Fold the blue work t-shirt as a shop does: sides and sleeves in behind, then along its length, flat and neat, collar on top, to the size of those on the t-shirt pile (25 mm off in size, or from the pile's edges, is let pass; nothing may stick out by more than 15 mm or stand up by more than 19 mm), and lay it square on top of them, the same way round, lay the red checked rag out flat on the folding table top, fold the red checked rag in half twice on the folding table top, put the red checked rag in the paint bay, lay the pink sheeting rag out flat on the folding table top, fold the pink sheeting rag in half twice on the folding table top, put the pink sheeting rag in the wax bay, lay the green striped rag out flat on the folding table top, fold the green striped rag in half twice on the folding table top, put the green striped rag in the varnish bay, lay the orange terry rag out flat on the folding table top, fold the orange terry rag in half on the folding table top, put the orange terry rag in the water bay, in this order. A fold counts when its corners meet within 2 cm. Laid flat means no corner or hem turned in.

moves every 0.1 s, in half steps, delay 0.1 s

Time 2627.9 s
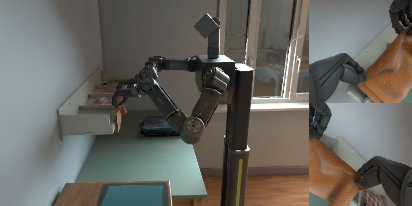C518 R450605612451587492414450486005t514531605i518549607m503548607r489540602l477541591e500577695 L450604568451587507586550486001t512470606i517456606m502457606r490463602l477460592e537618516

L502498501
hold
hold
hold
hold
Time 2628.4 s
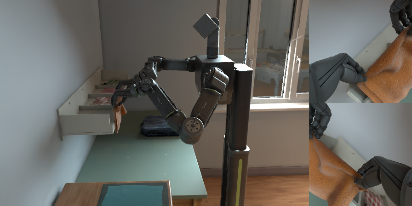C518 R450605612451587492414450486005t514531605i518549607m503548607r489540602l477541591e500577695 L450604568451587507586550486001t512470606i517456606m502457606r490463602l477460592e537618516

hold
hold
hold
hold
R501498503500500500500 L501500503
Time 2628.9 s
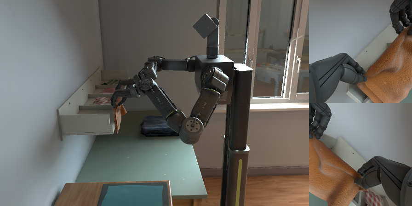C518 R450605612451587492414450486005t514531605i518549607m503548607r489540602l477541591e500577695 L449604568451587507586550486001t512470606i517456606m502457606r490463602l477460592e537618516

R496500503501500498500e501486498 L496502503499500497500
R492504503500500496500e500480500 L490504502498500495500
R487506505500500491500e500474496 L486506502499500493500
R480506506501500489500e500478496 L481506502498500490500
R477508507501500487500e500480496 L479510503499500488500
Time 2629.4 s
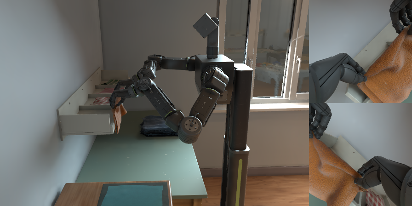C518 R448606612455589493412454486005t514531605i518549607m503548607r489540602l477541591e500574694 L447606568454589507588546486001t512470606i517456606m502457606r490463602l477460592e534617517

R473508505501500489500e499480488 L476508504499500488500
R473508505501500489500e500480491 L476510504499500488500e473482510
R473508505501500489500 L476510504497500488500e473478505
R473506505501500489500 L474508503498500490500e474472503
R473508505502500490500 L474508503498500490500e475476506
